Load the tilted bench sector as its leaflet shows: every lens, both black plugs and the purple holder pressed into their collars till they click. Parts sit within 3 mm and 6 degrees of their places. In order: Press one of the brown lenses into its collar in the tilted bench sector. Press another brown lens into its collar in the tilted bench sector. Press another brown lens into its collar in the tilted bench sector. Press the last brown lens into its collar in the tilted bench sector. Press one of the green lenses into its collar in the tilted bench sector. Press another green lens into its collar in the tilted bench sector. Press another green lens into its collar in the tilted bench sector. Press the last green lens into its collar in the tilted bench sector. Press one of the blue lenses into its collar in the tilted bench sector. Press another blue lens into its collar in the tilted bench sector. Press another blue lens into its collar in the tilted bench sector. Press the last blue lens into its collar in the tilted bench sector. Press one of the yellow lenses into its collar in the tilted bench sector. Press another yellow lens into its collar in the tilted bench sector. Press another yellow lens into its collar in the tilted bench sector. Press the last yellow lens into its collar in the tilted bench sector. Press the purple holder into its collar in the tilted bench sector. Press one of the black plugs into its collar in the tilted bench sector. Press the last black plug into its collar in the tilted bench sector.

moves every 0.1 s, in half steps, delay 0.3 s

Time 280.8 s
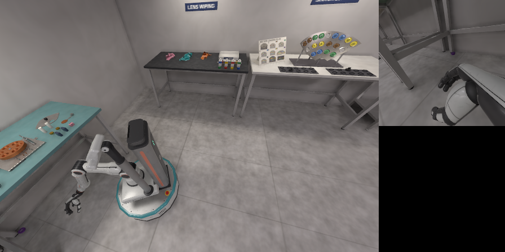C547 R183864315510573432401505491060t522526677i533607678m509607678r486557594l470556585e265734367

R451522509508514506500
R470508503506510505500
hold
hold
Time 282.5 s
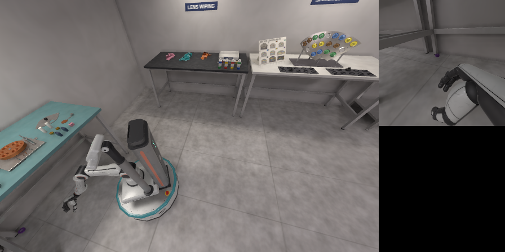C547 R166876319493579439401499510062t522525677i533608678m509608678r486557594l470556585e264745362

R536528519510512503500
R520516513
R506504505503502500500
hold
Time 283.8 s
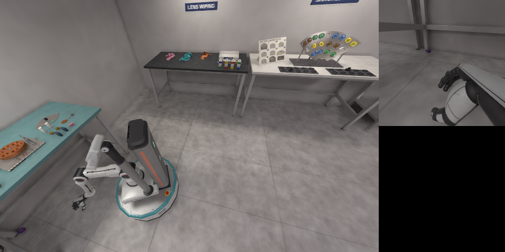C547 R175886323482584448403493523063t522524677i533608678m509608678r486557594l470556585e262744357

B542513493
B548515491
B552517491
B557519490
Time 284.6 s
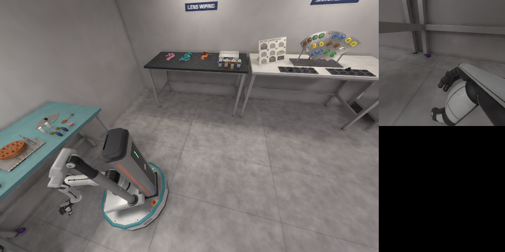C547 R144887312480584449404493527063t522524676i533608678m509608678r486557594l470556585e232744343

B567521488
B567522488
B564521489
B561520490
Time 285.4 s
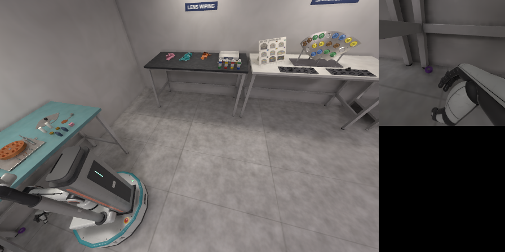C547 R088887296477584451406493533063t522524677i533608678m509608678r486557594l470556585e179744321

B538512493
B532510494
B525509496
B518506497
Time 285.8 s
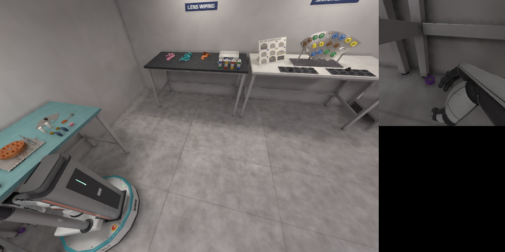C547 R064887291475584452407493536063t522524677i533608678m509608678r486557594l470556585e154744313

B510503498
hold
hold
hold
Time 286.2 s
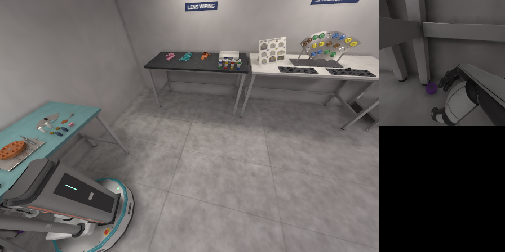C547 R055887289475584452407493537063t522524677i533608678m509608678r486557594l470556585e147744310

hold
R481500496500502500500
R462502491
R450504487500502500500
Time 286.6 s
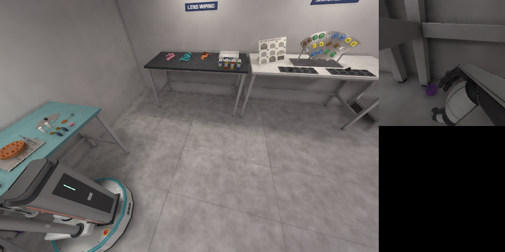C547 R054887289475584452407493537063t522524677i533608678m509608678r486557594l470556585e146744310

R448508486
R455514487
R470522487
R481524486
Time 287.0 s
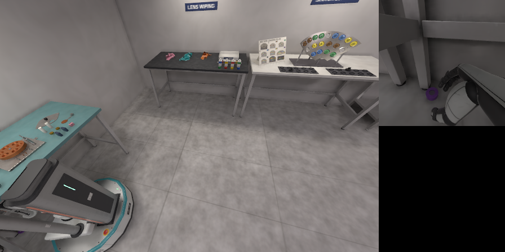C547 R046888287474584452408494538063t522524677i533608678m509608678r486557594l470556585e146751308

R491524486
R494520488
R494516491
R495510494
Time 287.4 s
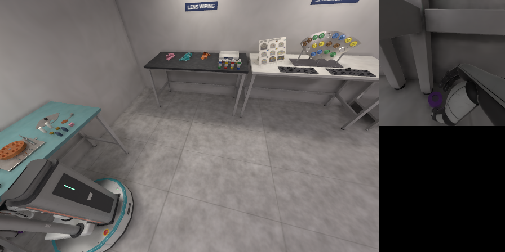C547 R040893283475584452408494538063t522524677i533608678m509608678r486557594l470556585e146759306

R498506496
R505502496
R514502495m500502501
R522502494
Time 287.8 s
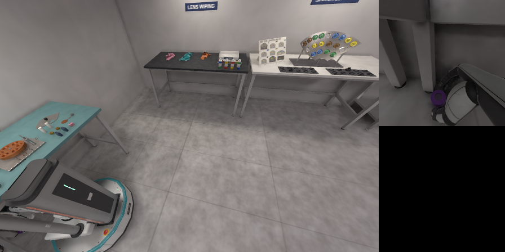C547 R038896282474584452408494539063t522524677i533608678m509608677r486557594l470556585e146762305

R529502491
R532502491
R530502490498498499500m500497500
R530502490498492499500
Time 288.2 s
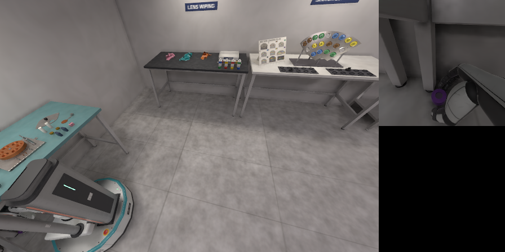C547 R040896281473584452408493539064t522524676i533608678m509611678r486557594l470556585e146761304

R530502490500484497500m500497500
R529502491502480497500m500497500
R529502494502480497500m500497500
R529502494502480497500m499496500
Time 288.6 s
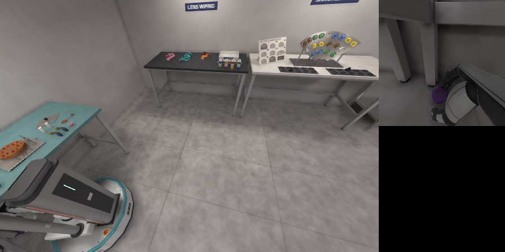C547 R047896279474584452407492536064t522524676i533609678m509610678r486557594l470556585e146757304

R529500494502480497500t499500500
R531500495505480496500i501500500
R531502495505480496500
R530502497504480498500m500497499
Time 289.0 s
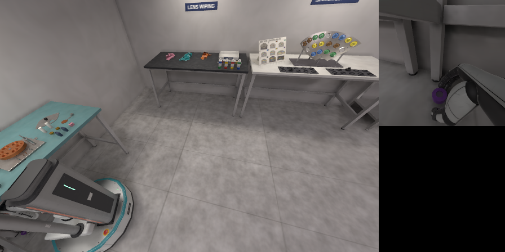C547 R053896278482585451403492522063t522524676i533609678m509609678r486557594l470556585e146755307

R531502498504480498500m500498499
R526500499504480498500i499499500
R517500500504480498500
Rt499497500m500501500
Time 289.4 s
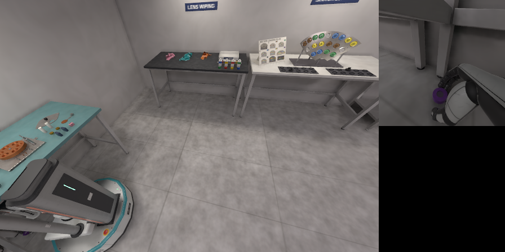C547 R059896277490588453401492507061t522526676i534609678m509607678r486557594l470556585e146753309

R504500501m500502500
Rt498496501
Rm500502501
R500500500500498500500t498494501i500503500m500504501
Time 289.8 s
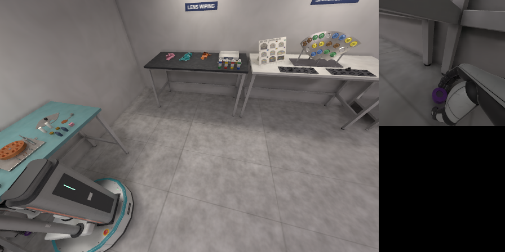C547 R062896277495589454400493497060t522526676i534609678m509607677r486557594l470556585e146753310

R498494499502496501500t498493500m500503500
R494488498506494502500t498493500
R491482496510484503500t499496500
R489480494514476505500t501501500
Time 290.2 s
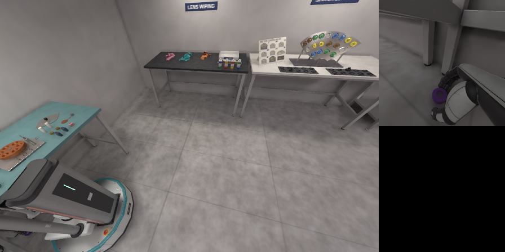C547 R062896277496589454400493496065t522524677i534610678m509610678r486557594l470556585e146753310

R491484496515474506500t501503500
R494488495516472505500
R496492495516472505500
R498496496516474505500
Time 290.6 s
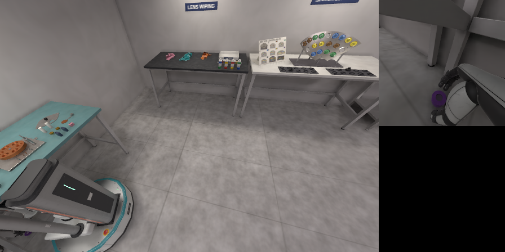C547 R060893276499592462402491482071t521519677i534611678m509611678r486557594l470556585e146751310

R498496496516474505500
R501496496516474505500
R501496496516474505500
R501496496515474504500
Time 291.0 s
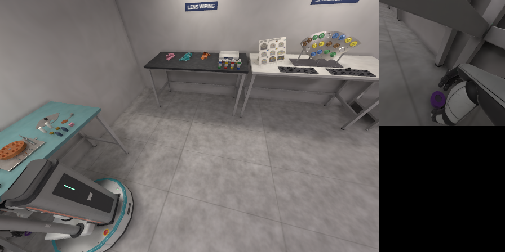C547 R060893276502597476410492458069t521521677i534611678m509611678r486557594l470556585e146750309

R501496496514474505500
R501498496515472506500
R501498496516472505500
R501496496515476504500
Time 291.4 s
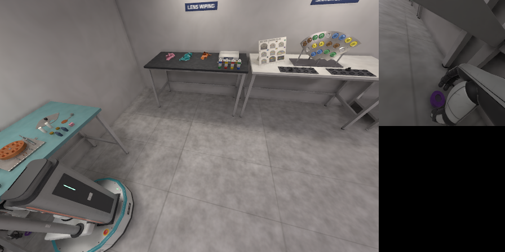C547 R060892276502599489420495440069t521521677i534611678m509611678r486557594l470556585e146750307

R501498498510486503500
hold
hold
hold
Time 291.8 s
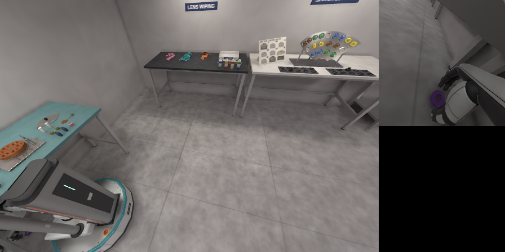C547 R060893276500600499432500427069t521521677i534611678m509611678r486557594l470556585e146750305

hold
hold
R503498500
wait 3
R500508500
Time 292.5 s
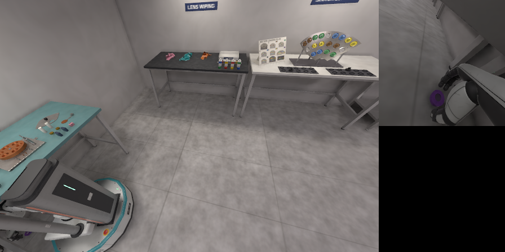C547 R060893276500600500432500427069t521521677i534611678m509611678r486557594l470556585e146750305

R497516500t500503500i500497500m500497500
R499516502t500505500i500495500m500495500
R500510500t500505500i500495500m500495500
R500504500t500505500i500495500m500495500
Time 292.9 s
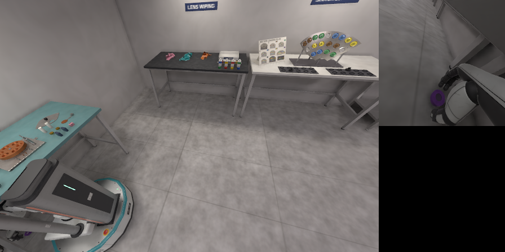C547 R060894276500600500432500427069t521521677i534611678m509611678r486557594l470556585e146750305

Rt500505500i500495500m500495500
Rt500505500i500495500m500495500
Rt500505499i500495500m500495500
Rt500505499i500495500m500495500
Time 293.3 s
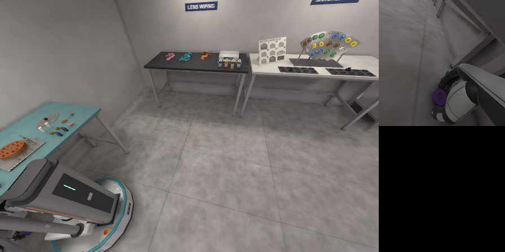C547 R060896276500600500432500427054t521528677i534604678m509604678r486557594l470556585e146753305

R500498500t500505500i500499500m500495500
Rt500499500i500501500m500495500
Rt500504499i500497499m500499499
Rt501512497i499492498m500496498r500500496l500500497
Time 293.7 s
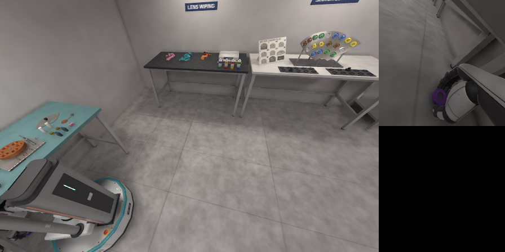C547 R060896276500600500432500427046t521532677i534600678m509598678r486557594l470556585e146753305

Rt502520496i499489498m500493497l501500496
R500496500t502520496m500492497r500500496l501501496
R503484502i499489498m500491497r500500496l501501496
R504470508r500501496
R512460521r500501496l501501497
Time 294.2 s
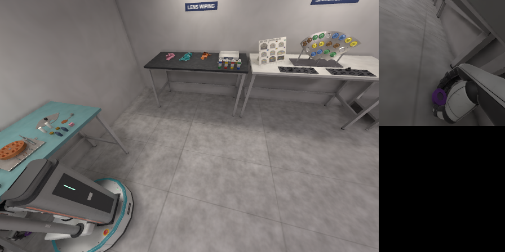C547 R060896276500600500432500427043t521534676i534599678m509597677r486557591l470556582e146753305

R522462531r500501496l500501497
R522472531
R518484526r500501496l500501497
R511492516
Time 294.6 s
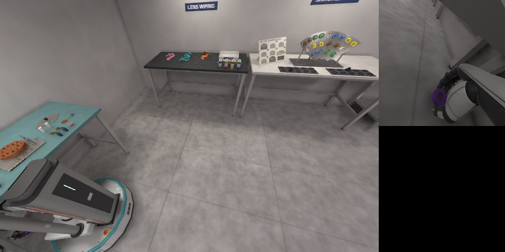C547 R062890279499600500432500427043t521534676i534599678m509597677r486558585l470557577e146744308

hold
Rr499502498l500501498
hold
hold
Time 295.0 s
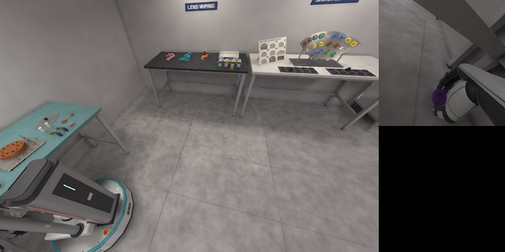C547 R065887284499600500432500427043t521534676i534599678m509597677r486559581l469558574e146741310

B496500500
B489500500
B481500500
B473500500
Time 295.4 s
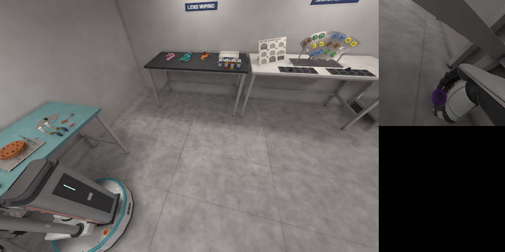C547 R065887283500600500432500427043t521534676i534599678m509597677r486560580l469559572e146741310

B467500500
B460500500
B453500500
B447500500
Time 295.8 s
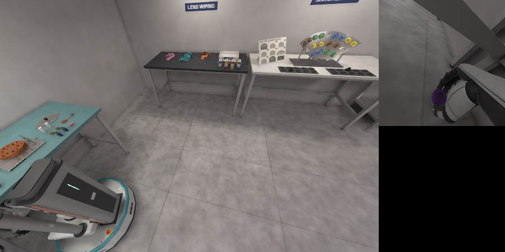C547 R072887284500600500432500427043t521534676i534599678m509597677r486560580l469559572e154741310

B442500500
B438500501
B435500501
B433500500
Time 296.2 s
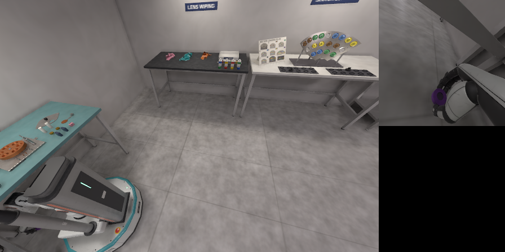C547 R095887287500600500432500427043t521534676i534599678m509597677r486560580l469559572e180741313

B430500500
B429500500
B429500500
B431500500
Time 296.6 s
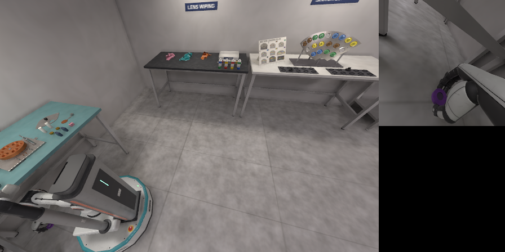C547 R120887289500600500432500427043t521534676i534599678m509597677r486560580l469559572e202741315

B432500501
B434500501
B439500500
B442500500
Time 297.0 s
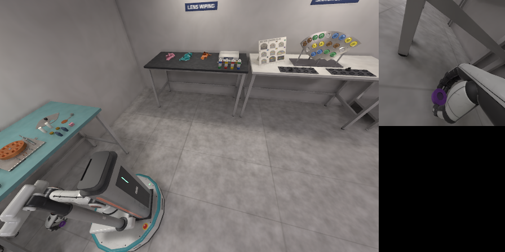C547 R151887292500600500432500427043t521534676i534599678m509597677r486560580l469559572e233741319

B448500500
B453500500
B459500500
Rm499492498r500501499 B466500500
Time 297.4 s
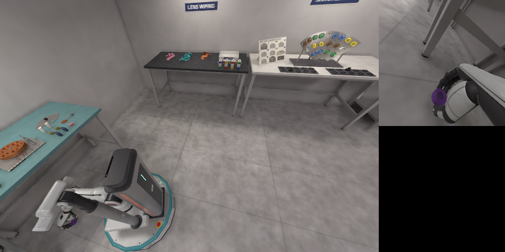C547 R182887295500600500432500427043t521534676i534599678m509597677r486560580l469559572e266741322

B474500500
B481500500
B488500500
hold
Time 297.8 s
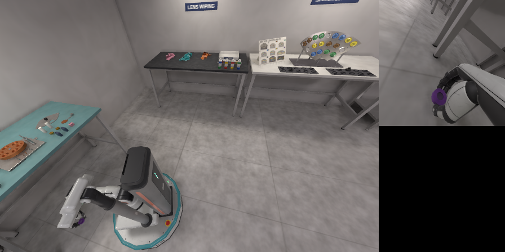C547 R197887297500600500432500427043t521534676i534599678m509597677r486560579l469559572e279741323

B497498499
B494496496
B489493493
B485491490
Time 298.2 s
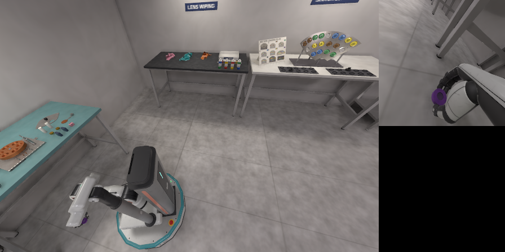C547 R203887298500600500432500427043t521534676i534599678m508597678r486561579l469559572e284741324

B481488488
B477485486
B473483483
B469481480
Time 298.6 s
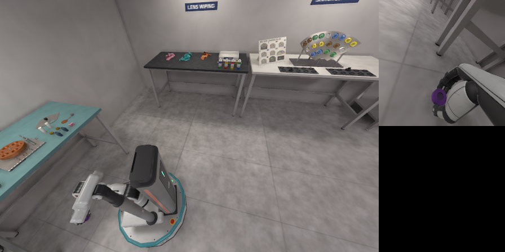C547 R206887304500600500431500428043t521534676i534599678m508597678r486561579l469559572e288741329

B466479478
B462477475
B458475473
B455473471
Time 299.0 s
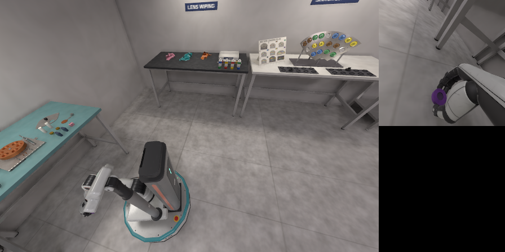C547 R218887325500600500426500432043t521534676i534599678m508597678r486561579l469559572e303741347

B452471470
B450470468
B446468465
B445467464
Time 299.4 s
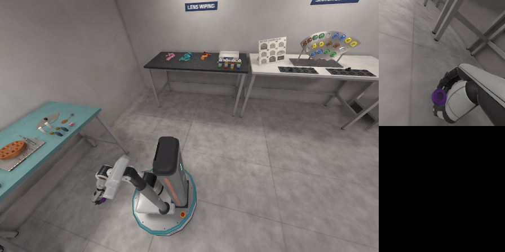C547 R234887349500600500422500438043t521534676i534599678m508597678r486561579l469559572e318741362

B443466464
B441465462
B439464461
B438463461
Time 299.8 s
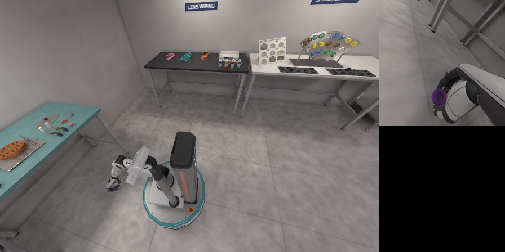C547 R259887380500600500416500446043t521534676i534599678m508597678r486561579l469559572e345741385

B436462460
B436462459
B436463459
B436463460
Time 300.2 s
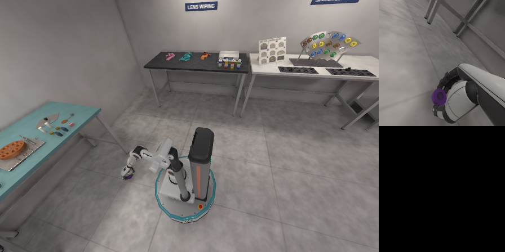C547 R292887413500600500410500457043t521534676i534599678m508597678r486561579l469559572e377741408

B437463460
B437462459
B438463460
B438464461
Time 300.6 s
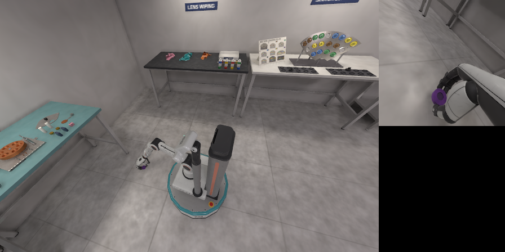C547 R335887446500600500405500470043t521534676i534599678m508597678r486561579l469559572e424741431

B441465463
B442465463
B445467464
B447469466
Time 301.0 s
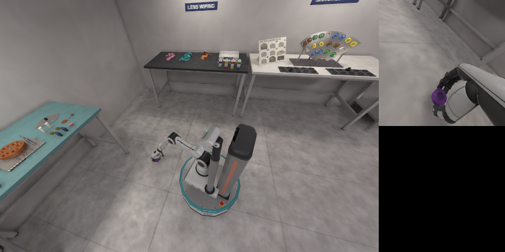C547 R371887467500600500402500480043t521534676i534599678m508597678r486561579l469559572e453741441

B449470468
B451471469
B455472471
B459474473
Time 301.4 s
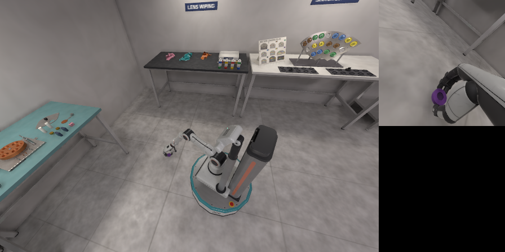C547 R415887487500600500400500492043t521534676i534599678m508597678r486561579l469559572e497741452

B462477475
B465479478
B469481480
B473483482
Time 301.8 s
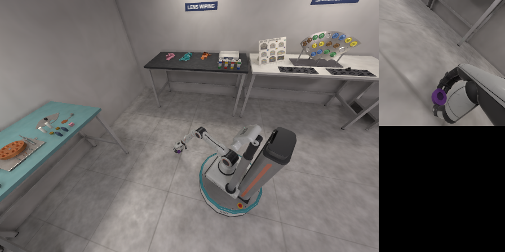C547 R444887496500600500400500500043t521534676i534599678m508597678r486561579l469559572e519741455

B476485485
B480488488
B485491490
B489493493
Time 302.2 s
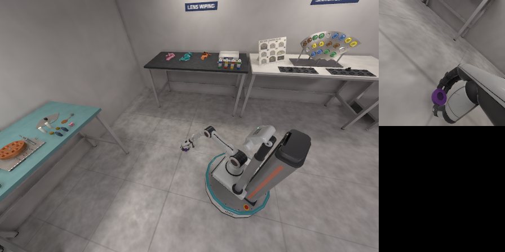C547 R468887502500600500400500506043t521534676i534599678m508597678r486561579l469559572e540741456

B493495496
hold
B500498498
Ri498488498m501493498 B500494496
